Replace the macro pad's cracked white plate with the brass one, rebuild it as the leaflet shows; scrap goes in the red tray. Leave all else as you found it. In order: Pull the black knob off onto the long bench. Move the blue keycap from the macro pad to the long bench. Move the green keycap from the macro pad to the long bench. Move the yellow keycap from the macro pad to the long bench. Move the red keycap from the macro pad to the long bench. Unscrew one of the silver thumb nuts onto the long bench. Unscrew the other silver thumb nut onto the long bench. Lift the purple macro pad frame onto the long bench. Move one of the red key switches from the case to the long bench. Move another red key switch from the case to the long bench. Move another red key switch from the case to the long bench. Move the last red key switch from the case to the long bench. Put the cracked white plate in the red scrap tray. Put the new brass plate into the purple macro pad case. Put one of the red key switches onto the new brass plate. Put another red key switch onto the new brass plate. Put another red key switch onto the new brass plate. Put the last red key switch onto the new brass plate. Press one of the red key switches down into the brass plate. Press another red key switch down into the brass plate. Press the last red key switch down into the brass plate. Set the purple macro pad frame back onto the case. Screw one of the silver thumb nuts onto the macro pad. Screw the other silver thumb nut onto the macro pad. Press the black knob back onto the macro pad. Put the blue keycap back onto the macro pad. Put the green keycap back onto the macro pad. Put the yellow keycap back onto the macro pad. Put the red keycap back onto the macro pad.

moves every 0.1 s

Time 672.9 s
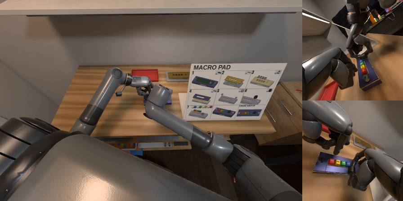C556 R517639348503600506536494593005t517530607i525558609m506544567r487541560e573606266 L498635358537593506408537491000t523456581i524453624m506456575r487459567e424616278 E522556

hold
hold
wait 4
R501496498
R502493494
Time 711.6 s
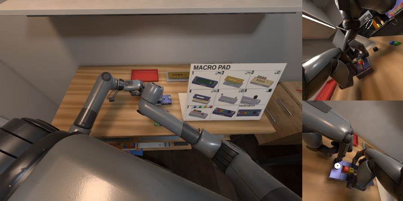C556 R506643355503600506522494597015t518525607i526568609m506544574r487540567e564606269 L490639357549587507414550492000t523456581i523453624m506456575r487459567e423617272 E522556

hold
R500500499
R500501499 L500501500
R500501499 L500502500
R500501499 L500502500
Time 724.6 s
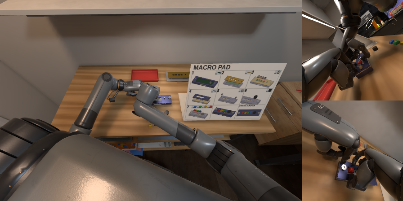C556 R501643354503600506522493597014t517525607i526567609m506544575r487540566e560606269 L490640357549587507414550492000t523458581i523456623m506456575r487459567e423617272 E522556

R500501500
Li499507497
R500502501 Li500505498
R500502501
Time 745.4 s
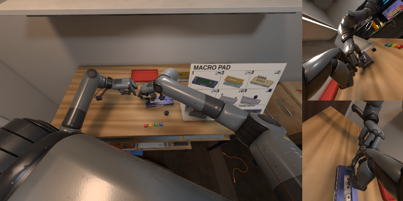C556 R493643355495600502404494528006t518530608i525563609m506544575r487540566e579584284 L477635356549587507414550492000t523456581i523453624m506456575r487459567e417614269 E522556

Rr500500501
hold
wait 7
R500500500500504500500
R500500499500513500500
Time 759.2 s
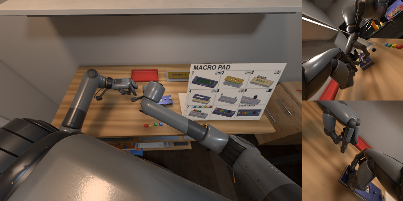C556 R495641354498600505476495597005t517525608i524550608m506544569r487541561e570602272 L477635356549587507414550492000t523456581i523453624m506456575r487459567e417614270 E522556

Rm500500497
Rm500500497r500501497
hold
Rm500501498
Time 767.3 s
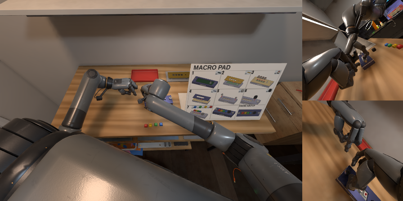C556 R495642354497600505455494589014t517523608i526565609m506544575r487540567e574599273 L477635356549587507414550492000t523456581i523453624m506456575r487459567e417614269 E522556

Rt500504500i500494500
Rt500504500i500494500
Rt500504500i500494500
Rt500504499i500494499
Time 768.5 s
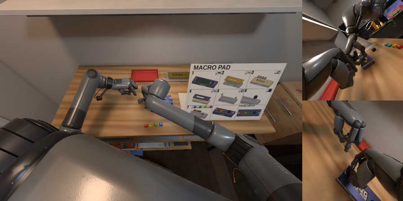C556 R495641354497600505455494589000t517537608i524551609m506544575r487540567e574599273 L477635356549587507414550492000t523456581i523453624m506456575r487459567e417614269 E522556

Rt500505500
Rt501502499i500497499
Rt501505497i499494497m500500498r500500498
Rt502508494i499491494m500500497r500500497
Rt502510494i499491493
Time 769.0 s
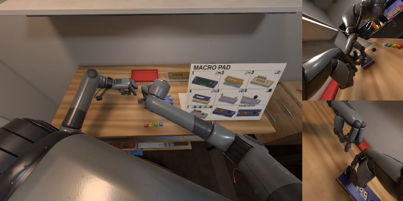C556 R495642354497600505455494589000t517540608i524550609m506544574r487540566e574599273 L477635356549587507414550492000t523456581i523453624m506456575r487459567e417614269 E522556

Ri499491494m500500497r500500497
Ri499492495m500500497r500500497
Rm500500497r500500497
Rm500500497r500500497
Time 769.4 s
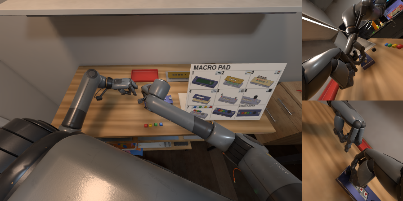C556 R495642354497600505455494589000t516541607i524549608m506544569r487540561e574599273 L477635356549587507414550492000t523456581i523453624m506456575r487459567e417614269 E522556

Rm500500497r500500497
Rm500500497
Rm500500497r500501498
Rm500500497r500501498
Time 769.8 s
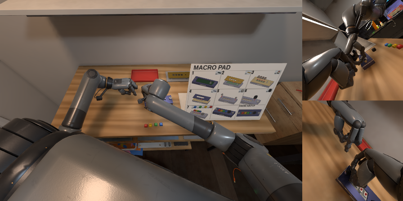C556 R495642354497600505455494589000t516541607i524549608m506544565r487541558e574599273 L477635356549587507414550492000t523456581i523453624m506456575r487459567e417614269 E522556

Rm500501498
Rr500501499
Rm500501499r500502499
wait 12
R500492500500501500500 L498500500
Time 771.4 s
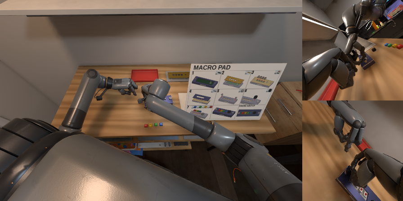C556 R495642354497600505455494589000t516541607i524549608m506545563r486543556e574599273 L477635356549587507414550492000t523456581i523453624m506456575r487459567e417614269 E522556

R499485499500502500500t503508496 L495500500
R499488499500507500500 L492500500
R500494499500512500500 L491500499
R500498499500515500500 L491500499
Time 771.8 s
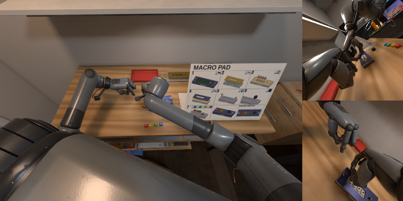C556 R495637354497600505464494593000t516541607i524549608m506545563r486543556e573600273 L474635356549587507414550492000t523456581i523453624m506456575r487459567e416614269 E522556

R499499499500516499500 L491499499
R499499498500516499500 L490499499
R499499498500516500500 L489499499
R499499498500516500500 L490499499
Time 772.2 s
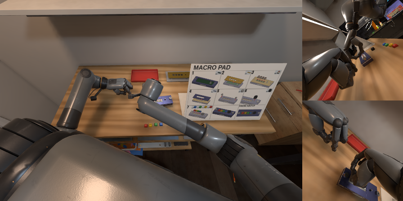C556 R495637353499600505487495599000t516541607i524549608m506545563r486543556e567602272 L469634355549587507414550492000t523456581i523453624m506456575r487459567e415613268 E522556

R500499498500515499500 L491498499
R500499498500515499500 L490499499
R499498498501516500500 L490499499
R499498498501516500500e488499502 L490499499
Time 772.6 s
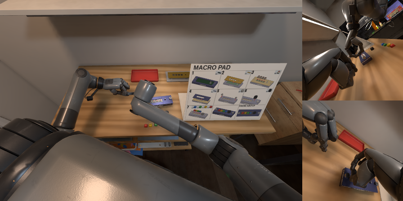C556 R495636352500600506510494599000t516541607i524549608m506545563r486543556e561603272 L465634355549587507414550492000t523456581i523453624m506456575r487459567e413612268 E522556

R499498497500515499500e491495507 L490499499
R499498498500515499500e493492510 L490499499
R499499498500516499500e493490511 L490499500
R499498498500516500500e492489511 L490499500
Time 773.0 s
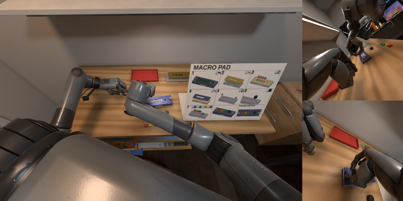C556 R495635351503600506533494594000t516541607i524549608m506545563r486543556e558601275 L461633355549587508414550492000t523456581i523453624m506456575r487459567e412612267 E522556

R499498498499515500500e492490510 L490499499
R499499498499515500500e491490510 L490499499
R499499498500515500500e491490510 L490499499
R499498498500515499500e490489509 L490499499
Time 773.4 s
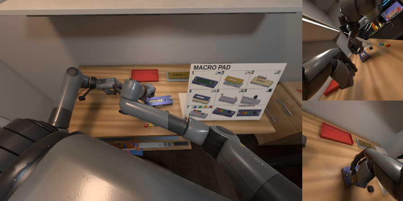C556 R494635350503600505554494584000t516541607i524549608m506545563r486543556e555596280 L456633355549587508414550492000t523456581i523453624m506456575r487459567e411611267 E522556

R499498498500515499500e490489509 L491499499
R499498498500514500500e491489508 L492499500
R500499498500511500500e494490507 L493499500
R499499498500508500500e496491506 L495499499
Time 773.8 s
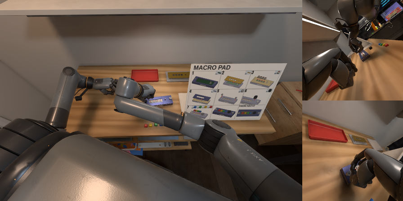C556 R494634349505600504568494573000t516541607i524549608m506545563r486543556e551592283 L453633354549587507414550492000t523456581i523453624m506456575r487459567e410610267 E522556

R499499499500505500500e497494505 L497500499
Re498497503
R501500500500501500500
hold
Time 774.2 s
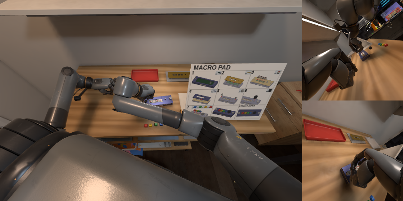C556 R494634348505600504573493568000t516541607i524549608m506545563r486543556e550590284 L452633354549587507414550492000t523456581i523453624m506456575r487459567e409610267 E522556

hold
Ri500494496
Rt502504501i500498501m500499504
Rt500490512i501518516m500498521r500499502
Rt496469517i503539518m500516549r500499505
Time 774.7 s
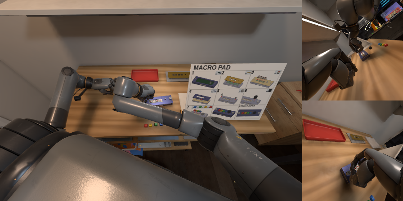C556 R494634348505600504573494568000t516540610i524552613m506543569r486543557e550590284 L452633354549587507414550492000t523456581i523453624m506456575r487459567e409610267 E522556

Rt499451512i504547512m500548555r500498507
Rt502456505i503537502m500564540
Rt504476500i502520498m500550515r500499505
Rt502490498m500523501r500499504
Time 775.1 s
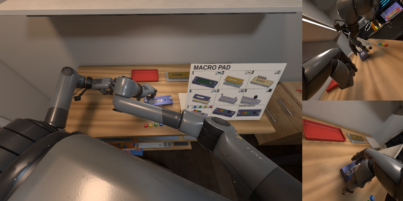C556 R494634348505600504573494568093t517491623i529601625m506600626r487541564e550590284 L452633354549587507414550492000t523456581i523453624m506456575r487459567e409610267 E522556

Rt500496499i501505499m500507499
Rt500497499
Rt500501500i500499500m500498500
R500500500t500503501i500498501e501496503
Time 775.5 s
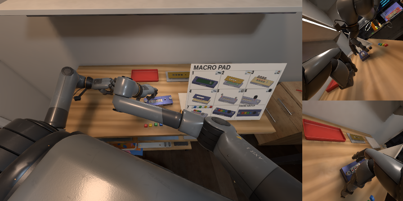C556 R494634349505600504573494568096t517487622i529605624m506606625r487540567e550590284 L452633354549587507414550492000t523456581i523453624m506456575r487459567e409610267 E522556

R500501500t500506502i499492501m500495500e503494505
R500502500t500507502m500495500e503494504
R500503499t500510501i499489500m500491500e502495503
R500502500t500510500i499490500m500488500e502495503
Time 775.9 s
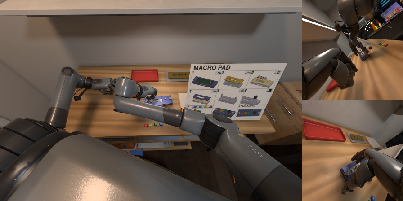C556 R494635348505600504573493568085t517496624i528596625m506599625r487540567e552588286 L452633354549587507414550492000t523456581i523453624m506456575r487459567e409610267 E522556

R500503500t500509499i499489500m500488500e502495504
R500503500t500508499i499489500m500488500e502495504
R500503500t500510500i499489500m500488500e502495504
R501504500t500512500i499489500m500488500e502495503
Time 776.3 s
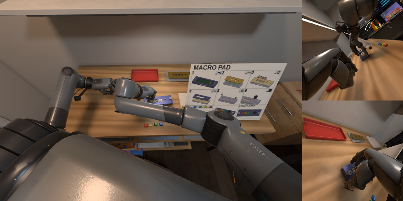C556 R494636349505600504573493568059t517507624i527582625m506584625r487540567e552586287 L452632354549587507414550492000t523456581i523453624m506456575r487459567e409610267 E522556

R501505499t500511500i499488500m500488500e501495503
R500505500t500510500i499494500m500489500e501495503
R500505500t500509500i499494500m500495500e501495503
R500504500t500509500i500496500m500495500e501495503
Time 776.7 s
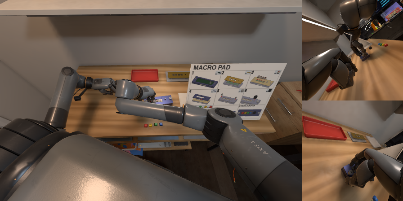C556 R494638349505600505573493568035t517520624i526571625m506572625r487540567e553584289 L452633354549587507414550492000t523456581i523453624m506456575r487459567e409610267 E522556

R500504499t500500499i500496499m500497499e501496502
Rt500505499i500494499m500493499r500500498 L499500500
Rt501510497i499493498m500490498r500500497
Rt501514497i499493498m500490498
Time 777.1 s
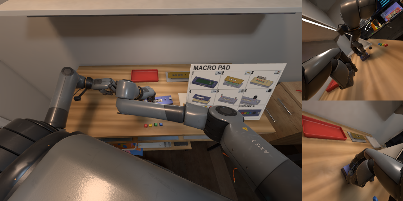C556 R495639349506600504573493568023t517526623i525564624m506567623r487540565e553582289 L452633354549587507414550492000t523456581i523453624m506456575r487459567e409610267 E522556

Rr500500497
Rt499495502i500506502m500505502r500500503
R500500500t499492503
Rt499491503 L501500500
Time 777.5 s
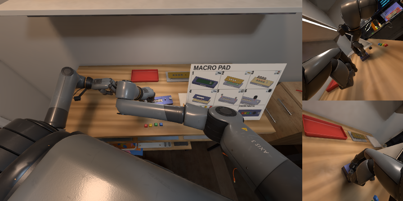C556 R494639348505600504573493568016t517531622i525564624m506564623r487540565e553583289 L452633354549587507414550492000t523456581i523453624m506456575r487459567e409610267 E522556

Rt500496501i500502500e500496503
R500501500t500500499m500504502
R501502500e501493504
R501502500t500501500m500505502e501492504
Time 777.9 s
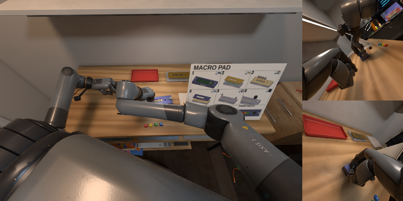C556 R494639348505600504573493568025t517525624i525568625m506565624r487540567e554581290 L452633354549587507414550492000t523456581i523453624m506456575r487459567e409610267 E522556

Re501493504
Rm500506501
Rm500506502
Rm500506502
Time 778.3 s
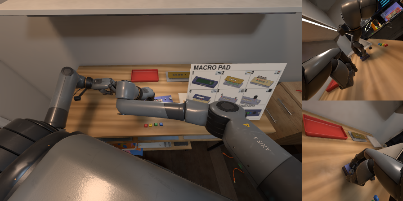C556 R494639348505600504573493568024t517526624i525568625m506566624r487540567e554579291 L452633354549587507414550492000t523456581i523453624m506456575r487459567e409610267 E522556

Rm500507502
hold
Rt500506500i500495500m500498501
Rm500497501
Rt500506500m500497501
Rt500506500i500495500m500496501
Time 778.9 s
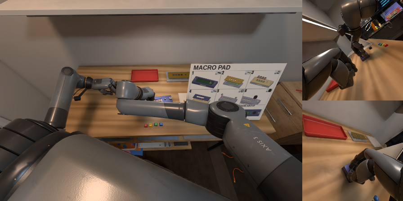C556 R494639349505600504573493568015t517531624i525563625m506562624r487540567e554579291 L452633354549587507414550492000t523456581i523453624m506456575r487459567e409610267 E522556

Rt500505499i500495500m500496500
Rt500500499i500495500m500495500
Ri499494500m500494500
Ri499494500m500495500
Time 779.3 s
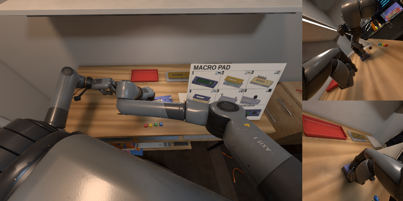C556 R494639349505600505573493568010t517531624i525559625m506557625r487540567e554579291 L452633354549587507414550492000t523456581i523453624m506456575r487459567e409610267 E522556

Ri499494500m500494500
R499503499t500502500i500497499m500499499
Rt500506498i500497498m500498498r500500499
Rt501511498i500496498m500497498r500500497
Rt501512497i500494498m500495498
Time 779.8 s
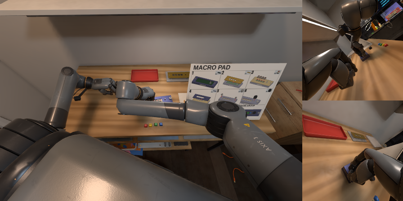C556 R494639349505600505573493568008t517532623i524557625m506555624r487540565e554579291 L452633354549587507414550492000t523456581i523453624m506456575r487459567e409610267 E522556

Rr500500497
Ri499493498r500500497
Rr500500497
Rr500500497
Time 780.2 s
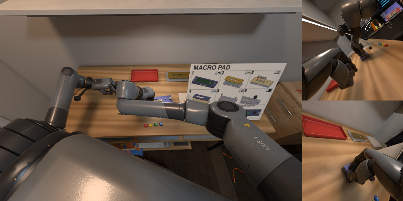C556 R494639349505600505573493568007t517532623i524557625m506555625r487540562e554579291 L452633354549587507414550492000t523456581i523453624m506456575r487459567e409610267 E522556

hold
Rr500500497
R499502499499497500500e502497502
R500501499499494500500e506492504
R500501498499489500500r500501498e511491504
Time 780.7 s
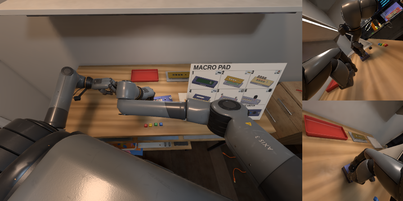C556 R494639349505600505571493570007t517532623i524557625m506555625r487540558e555577292 L452632354549587507414550492000t523456581i523453624m506456575r487459567e409610267 E522556

R499501498499484500500
R499501499499482500500
R499501499499481501500t500510497r500502499
R499501499500481501500
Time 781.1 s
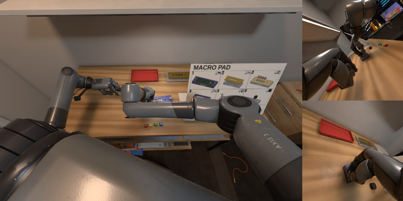C556 R494639349504600505551493586006t517533623i524557625m506554625r487542557e561574293 L452632354549587507414550492000t523456581i523453624m506456575r487459567e409610267 E522556

R499501498500481500500
R499501498499481500500e516491501
R499501499499480500500e516490501
R499501499500483500500e515492500
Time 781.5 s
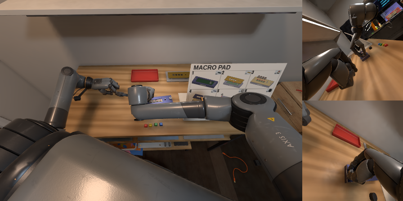C556 R494639349503600506525493596006t517533623i524557625m506555625r486543556e569571293 L452632354549587507414550492000t523456581i523453624m506456575r487459567e409610267 E522556

R499501498500487500500
R499501498499491500500
hold
hold
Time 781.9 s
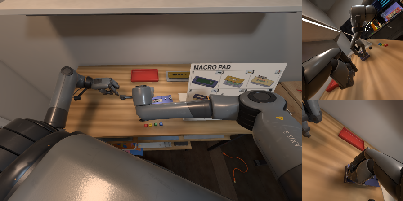C556 R494639349502600507512493599006t517533623i524557625m506555625r486543556e572569293 L452632354549587507414550492000t523456581i523453624m506456575r487459567e409610267 E522556

hold
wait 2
R499501499500496500500
R499501499500492500500
R500501499499487500500
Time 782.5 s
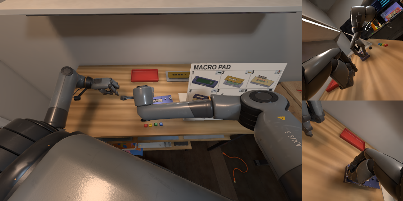C556 R493639349502600507507493600006t517533623i524557625m506555625r486543556e573568293 L452632354549587507414550492000t523456581i523453624m506456575r487459567e409610267 E522556

R499501500499483500500
R499501499500482500500
R500501499500482501500e512491498
R500501499499482501500
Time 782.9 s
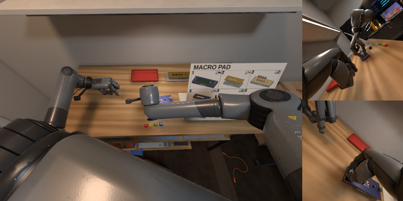C556 R493639350500600507482493598006t516533623i524557625m506555625r486543556e578566292 L452632354549587507414550492000t523456581i523453624m506456575r487459567e409610267 E522556

R500501499499481500500
R500500499500482500500
R500500499500482500500
R500500499500482500500
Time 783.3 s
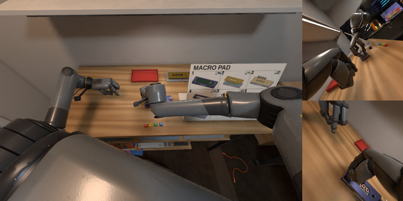C556 R493639350498600506456493590006t516533623i524557625m506555625r486543556e582562291 L452633354549587507414550492000t523456581i523453624m506456575r487459567e409610267 E522556

R500500499500482500500e505486501
R500500499500482500500
R500500500499482500500
R500500500499482500500
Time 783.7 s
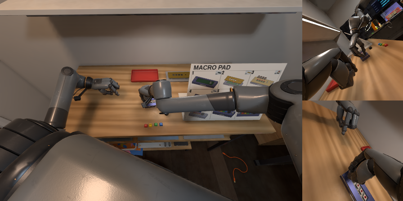C556 R492639350497600505434494575006t516533623i524557625m506555625r486543556e583556292 L452633354549587507414550492000t523456581i523453624m506456575r487459567e409610267 E522556

R500500499500482500500
R500500499500482500500
R500500499499482500500
R500500499499482500500e478464508
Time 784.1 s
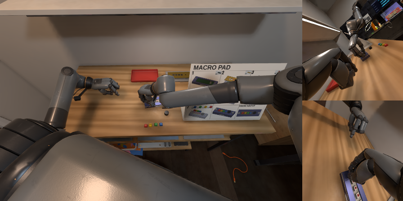C556 R492639349495600504416494554006t516533623i524557625m506555625r486543556e580547294 L452633354549587507414550492000t523456581i523453624m506456575r487459567e409610267 E522556

R498501498500482500500e463453509
R497502497500484501500e434440506
R500500500500486500500e425448500
R502499501500488499500e444472496
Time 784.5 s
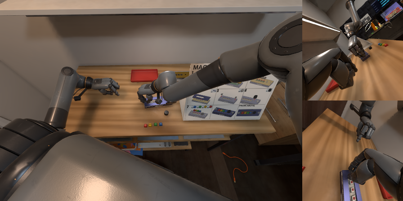C556 R491639349494600503406493532006t516532623i524556625m506554624r486543556e557525297 L452632354549587507414550492000t523456581i523453624m506456575r487459567e409610267 E522556

R502499501500489499500e471491498
R502500500500492500500
R501500500500496500500
hold
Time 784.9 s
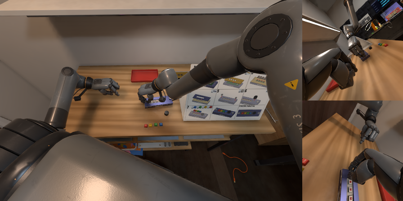C556 R491639349494600502402493521006t516533623i524557625m506554625r486543556e549524296 L452633354549587507414550492000t523456581i523453624m506456575r487459567e409610267 E522556

hold
hold
hold
Rt501506499i500496499m500498499
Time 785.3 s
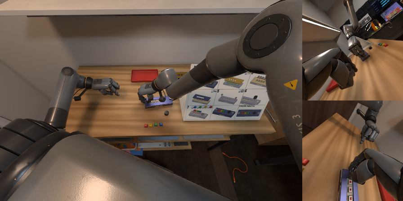C556 R491639349494600502402494521006t516533623i524557625m506554625r486543556e549524296 L452633354549587507414550492000t523456581i523453624m506456575r487459567e409610267 E522556

Rt500501500i500499500m500499500
Rt500499500i500501500m500501500
Rt500499500i500501500m500502500
Rt500498500i500502500m500502500
Rt500497500i500503500m500503500
Rt500494500i501508499m500510500r500499503
Rt500496500i501508499m500510499r500498506
